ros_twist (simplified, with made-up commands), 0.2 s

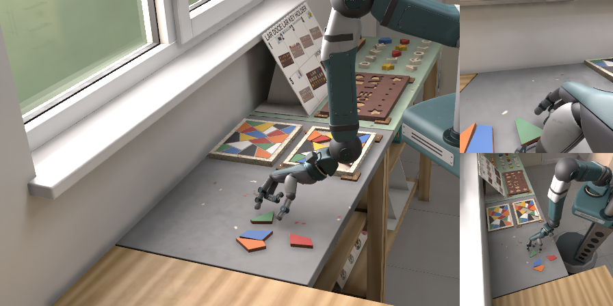R 261 471 27, -25 64 -73, 94 33 -4, 40, tips 15 9 124, 15 84 125, 6 43 75. Base. Camera -1030 974 866, 85 -28 -44, -34 -94 -8

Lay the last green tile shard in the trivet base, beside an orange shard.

twist: {linear: {x: -0.002, y: 0.008, z: 0.005}, angular: {x: -0.32, y: -0.16, z: 0.22}}
gripper: {position: 0.040}
thumb: {thumb_x: 0.000, thumb_y: 0.000, thumb_z: 0.000}
index: {index_x: 0.000, index_y: 0.000, index_z: 0.000}
middle: {middle_x: 0.000, middle_y: 0.000, middle_z: 0.000}
cmd_vel: {linear: {x: 0.000, y: 0.000}, angular: {z: 0.00}}
